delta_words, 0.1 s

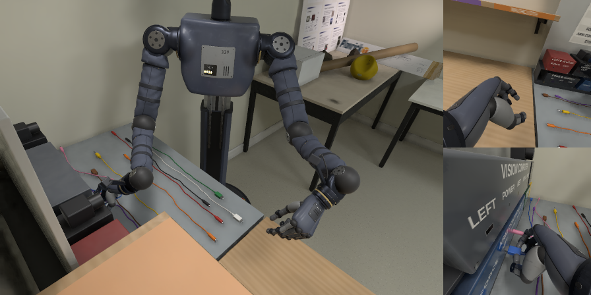R -377 735 615, -41 85 -33, -70 -6 71, 5, tips 17 33 107, 18 59 110, 6 45 63, -10 43 56, -22 42 51. L 173 582 457, -66 71 23, 33 0 94, 17, tips 15 -24 125, 15 -69 125, 6 -43 74, -10 -40 66, -21 -39 60. Base. Camera 786, 4 59 81, 100 -6 0

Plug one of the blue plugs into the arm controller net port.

R left 2 near 3 close 5t502507497i502490495m500500500r500499501l500500500 L right 0 close 1t500500500i500500500m500500500r500500499l501501500 B500500500
